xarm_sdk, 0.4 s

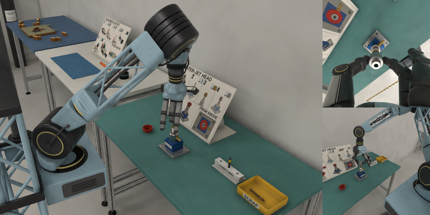R 583 151 987, 0 0 -100, -68 -73 0, 30, tips 0 -28 175, 30 95 177, 0 25 177, -30 94 177. Camera -50 -953 1734, 40 78 -48, 89 -46 0
arm.set_servo_cartesian([583.5, 151.5, 986.6, 179.9, 0.3, -42.9])
arm.set_gripper_position(166)
arm.move_thumb(0.0, -28.2, 174.9)
arm.move_index(30.3, 94.8, 176.5)
arm.move_middle(0.0, 24.9, 177.3)
arm.move_ring(-30.3, 94.4, 176.6)

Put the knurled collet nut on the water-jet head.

arm.set_servo_cartesian([583.7, 151.9, 966.9, 180.0, 0.2, -42.9])
arm.set_gripper_position(84)
arm.move_thumb(0.0, -2.6, 164.6)
arm.move_index(30.3, 95.4, 175.8)
arm.move_middle(0.0, -14.4, 158.0)
arm.move_ring(-30.3, 94.4, 176.7)
